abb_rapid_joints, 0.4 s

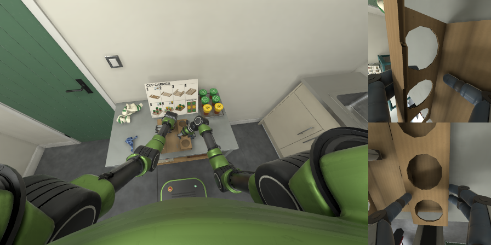R joints -9 3 84 47 -83 93, 471 -59 832, 0 12 -99, 4 -99 -12, 70, tips 0 -44 144, 12 43 145, -12 43 145. L joints -22 24 50 -6 -77 116, 547 145 808, -3 72 -69, 4 -69 -72, 43, tips 0 32 129, 12 -27 130, -12 -27 130. Torso joints 727. Base. Head -6 60. Camera 97 -7 1716, 50 -5 -87, -10 -99 0
T_ROB_R: MoveAbsJ [-9.4,3.2,84.4,46.8,-83.1,92.7], vmax, fine, tool0;
T_ROB_R: g_MoveTo 70.3;
T_ROB_R: Set_thumb [0.0,-44.4,144.3];
T_ROB_R: Set_index [11.5,43.1,145.3];
T_ROB_R: Set_middle [-11.5,43.0,145.2];
T_ROB_L: MoveAbsJ [-21.6,24.2,50.1,-5.8,-76.6,116.0], vmax, fine, tool0;
T_ROB_L: g_MoveTo 42.6;
T_ROB_L: Set_thumb [0.0,32.3,129.1];
T_ROB_L: Set_index [11.5,-27.3,129.9];
T_ROB_L: Set_middle [-11.5,-27.4,130.0];
Set_torso [727.1];
Set_base [0.0,0.0,0.0];
Set_head [-5.9,59.9];

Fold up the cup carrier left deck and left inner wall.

T_ROB_R: MoveAbsJ [-10.4,3.6,83.1,44.8,-82.1,93.2], vmax, fine, tool0;
T_ROB_R: g_MoveTo 55.5;
T_ROB_R: Set_thumb [0.0,-25.6,143.1];
T_ROB_R: Set_index [11.5,25.9,143.2];
T_ROB_R: Set_middle [-11.5,28.0,143.4];
T_ROB_L: MoveAbsJ [-18.7,20.6,60.5,7.3,-78.7,110.4], vmax, fine, tool0;
T_ROB_L: g_MoveTo 98.0;
T_ROB_L: Set_thumb [0.0,64.0,147.2];
T_ROB_L: Set_index [11.5,-58.9,148.6];
T_ROB_L: Set_middle [-11.5,-57.7,148.6];
Set_torso [726.3];
Set_base [0.0,0.2,0.0];
Set_head [-6.1,59.8];
